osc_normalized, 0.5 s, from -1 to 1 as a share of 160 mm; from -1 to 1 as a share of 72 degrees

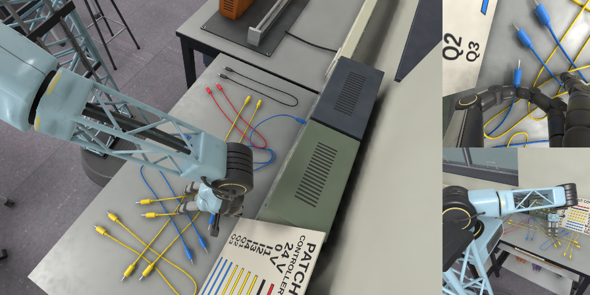R 750 -323 16, -10 -10 -99, -98 -14 11, 0, tips 0 -12 159, 30 94 176, 0 7 161, -30 95 176. Camera 811 -469 712, -15 44 -89, 93 37 3

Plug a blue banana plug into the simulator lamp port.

[-0.035, 0.026, -0.003, -0.172, 0.029, 0.242, 1.00, 0.000, 0.000, 0.000, 0.000, 0.000, 0.000, 0.000, 0.000, 0.000, 0.000, 0.000, 0.000]
